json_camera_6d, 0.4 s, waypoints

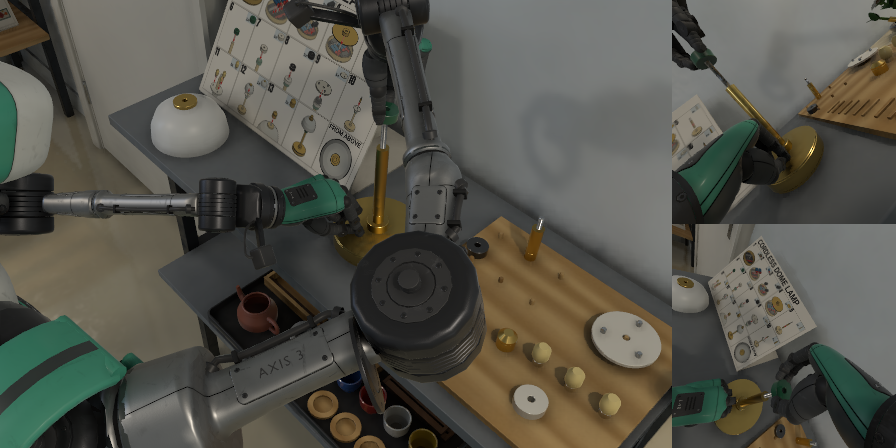R 59 -156 910, 0 71 70, 17 -69 70, 25, tips 14 25 124, 23 62 125, 6 67 126, -10 43 56, -22 42 51. L 23 15 1046, 47 47 75, -80 59 12, 0, tips 9 -54 119, 16 -58 127, 6 -44 70, -10 -42 61, -21 -40 56. Base. Camera 770, 1 -71 -71
{"right": {"position": [0.059, -0.156, 0.910], "rotation": [-0.985, -0.121, 0.120, 0.170, -0.693, 0.700], "gripper": 0.025, "thumb": [0.014, 0.025, 0.124], "index": [0.023, 0.062, 0.125], "middle": [0.006, 0.067, 0.126], "ring": [-0.010, 0.043, 0.056], "little": [-0.022, 0.042, 0.051]}, "left": {"position": [0.023, 0.015, 1.046], "rotation": [0.384, 0.654, -0.652, -0.797, 0.591, 0.124], "gripper": 0.000, "thumb": [0.009, -0.054, 0.119], "index": [0.016, -0.058, 0.127], "middle": [0.006, -0.044, 0.070], "ring": [-0.010, -0.042, 0.061], "little": [-0.021, -0.040, 0.056]}, "base": [0.000, 0.000, 0.000]}

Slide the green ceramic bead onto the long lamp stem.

{"right": {"position": [0.062, -0.148, 0.921], "rotation": [-0.985, -0.123, 0.119, 0.171, -0.691, 0.702], "gripper": 0.010, "thumb": [0.014, 0.035, 0.122], "index": [0.023, 0.061, 0.124], "middle": [0.006, 0.058, 0.122], "ring": [-0.010, 0.043, 0.056], "little": [-0.022, 0.042, 0.051]}, "left": {"position": [0.023, 0.028, 1.063], "rotation": [0.388, 0.652, -0.651, -0.812, 0.576, 0.093], "gripper": 0.000, "thumb": [0.016, -0.048, 0.122], "index": [0.018, -0.042, 0.122], "middle": [0.007, -0.044, 0.069], "ring": [-0.010, -0.041, 0.061], "little": [-0.021, -0.040, 0.056]}, "base": [0.000, 0.000, 0.000]}
